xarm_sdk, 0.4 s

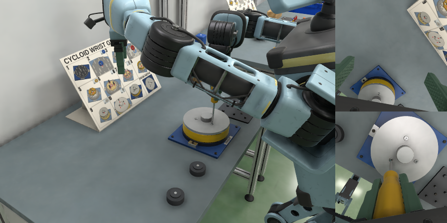R 356 37 192, 0 0 -100, 72 -69 0, 27. L 618 188 301, 0 0 -100, 60 -80 0, 110. Base. Camera 12 855 688, 46 -70 -54, -84 -54 0
right.set_servo_cartesian([356.0, 37.1, 191.7, 179.8, -0.1, 46.3])
right.set_gripper_position(207)
left.set_servo_cartesian([618.2, 188.1, 301.1, 179.8, 0.1, 36.8])
left.set_gripper_position(846)
base.move(0.0, 0.0, 0.0)

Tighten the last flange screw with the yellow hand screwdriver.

right.set_servo_cartesian([356.0, 37.0, 185.4, 179.8, -0.1, 49.8])
right.set_gripper_position(2)
left.set_servo_cartesian([618.3, 188.1, 301.0, 179.8, 0.1, 36.8])
base.move(-0.1, -0.1, 0.0)
